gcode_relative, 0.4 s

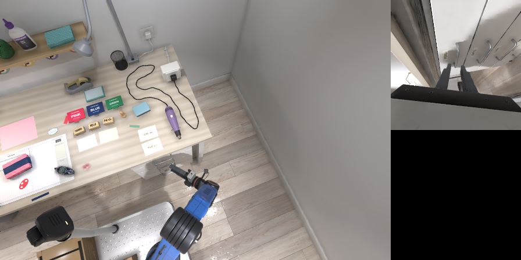R 522 405 75, -58 76 -27, 0 -34 -94, 30. Camera 558 101 1471, 12 33 -94, 93 -36 0

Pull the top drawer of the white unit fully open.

G91 G1 X-9.5 Y16.1 Z-6.8
